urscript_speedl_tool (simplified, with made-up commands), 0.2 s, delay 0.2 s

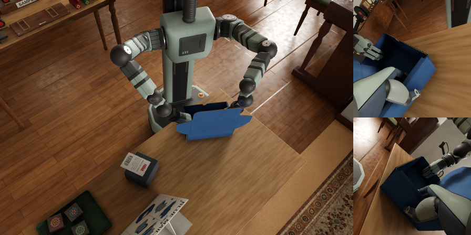R 54 1203 732, 2 100 0, 99 -2 14, 3, tips 13 34 103, 19 50 104, 3 51 104, -10 51 101. L 283 1211 774, 29 95 7, 96 -29 3, 4, tips 13 -32 103, 17 -49 104, 3 -49 103, -11 -46 99. Base. Camera 2017, 1 84 54, 100 -1 0

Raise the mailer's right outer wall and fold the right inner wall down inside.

right: speedl(in_tool([0.000, -0.002, 0.001, 0.03, -0.01, 0.01]), a=5)
right: rq_move(253)
right: set_thumb([0.000, 0.000, 0.000])
right: set_index([0.000, 0.000, 0.000])
right: set_middle([0.000, 0.000, 0.000])
right: set_ring([0.000, 0.000, 0.000])
left: speedl(in_tool([0.000, 0.000, 0.000, 0.00, 0.00, 0.00]), a=5)
left: rq_move(255)
left: set_thumb([0.000, 0.000, 0.000])
left: set_index([0.000, 0.000, 0.000])
left: set_middle([0.000, 0.000, 0.000])
left: set_ring([0.000, 0.000, 0.000])
set_base([0.000, 0.000, 0.00])
